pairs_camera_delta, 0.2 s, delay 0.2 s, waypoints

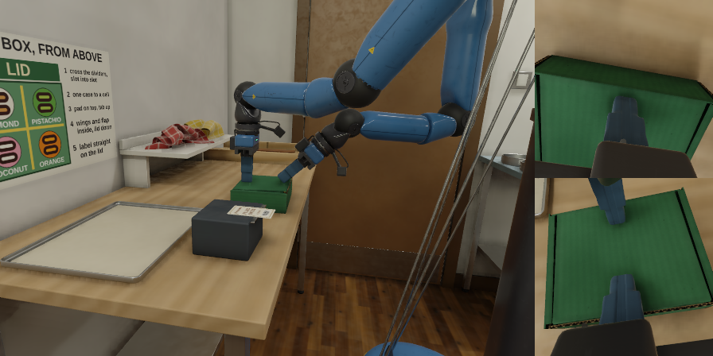R 46 -4 936, -74 62 27, 15 -24 96, 0. L -58 -2 954, -3 97 24, 15 -24 96, 0. Base. Camera 1100, 3 -97 -24

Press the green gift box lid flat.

R: position x=+0 y=+4 z=+1 rotation rx=+0.1 ry=+0.1 rz=+0.0 grip=+4 | L: position x=+1 y=+1 z=+0 rotation rx=-0.2 ry=+0.0 rz=+0.3 grip=+1 | base forward=+0 left=+0 turn_left=+0.0
